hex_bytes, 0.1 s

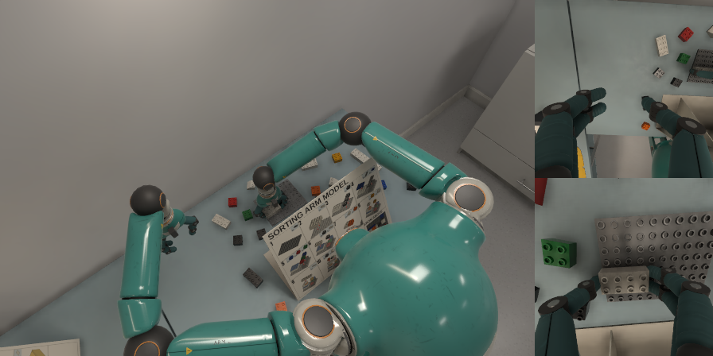R -87 1106 522, 1 100 2, 83 -2 56, 57, tips 0 -37 145, 12 37 145, -12 38 145. L -321 867 331, 0 100 0, 81 0 59, 49, tips 0 34 145, 12 -32 146, -12 -32 146. Base. Camera 1932, -8 86 51, 100 9 0

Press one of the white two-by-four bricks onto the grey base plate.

8008067CE800800800AA08008008008008008008008008008008008008008008009B5800800800800800800800800800800800800
